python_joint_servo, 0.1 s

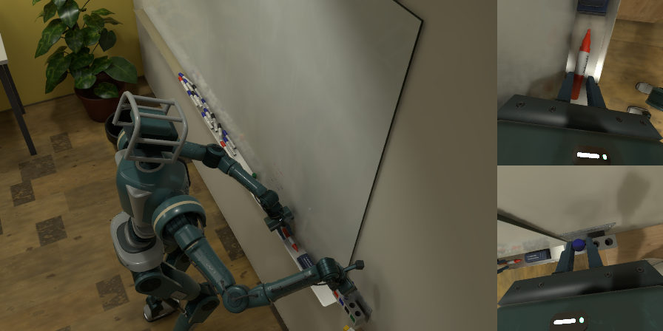R joints 31 68 0 76 69 -81 -14, 506 -604 1003, 56 0 -83, 0 -100 1, 23. L joints 66 -13 -90 54 -123 58 -21, 506 -194 786, 28 -32 -91, -95 1 -30, 24. Torso joints 375. Base. Camera -232 -1250 2519, 32 62 -72, 90 -44 2
right.servo_j([0.534, 1.186, 0.002, 1.318, 1.207, -1.422, -0.242])
right.gripper.move(0.023)
left.servo_j([1.149, -0.230, -1.564, 0.934, -2.141, 1.006, -0.370])
left.gripper.move(0.024)
torso.move(0.375)
base.move(0.000, 0.000, 0.000)

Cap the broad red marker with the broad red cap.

right.servo_j([0.530, 1.184, 0.002, 1.318, 1.204, -1.415, -0.243])
right.gripper.move(0.000)
left.servo_j([1.162, -0.215, -1.564, 0.983, -2.142, 1.041, -0.333])
left.gripper.move(0.028)
